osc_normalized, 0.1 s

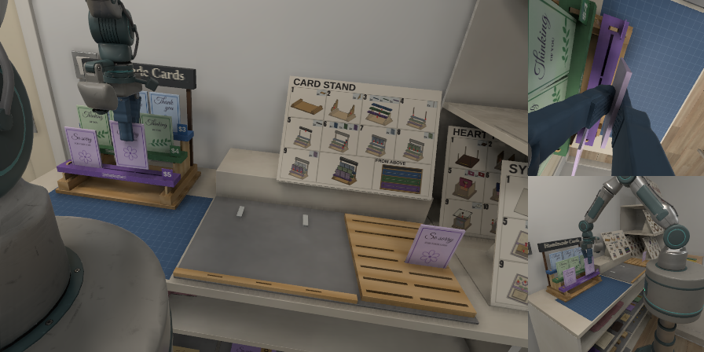R 570 -55 201, -1 -1 -100, -93 37 0, 4. Base. Camera -216 -193 478, 86 -25 -45, -24 -97 8

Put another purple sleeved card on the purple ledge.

[0.080, 0.083, -0.013, 0.000, 0.000, 0.000, 1.00, 0.000, 0.000, 0.000]
